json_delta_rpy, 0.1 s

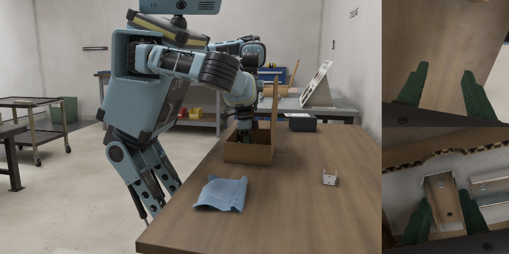R 407 -99 22, 13 0 -99, 0 100 0, 35. L 375 133 142, 0 0 -100, -100 -1 0, 44. Base. Camera 550 -1239 378, -30 93 -23, 95 31 -1

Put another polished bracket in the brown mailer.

{"right": {"grip": 0.45}}
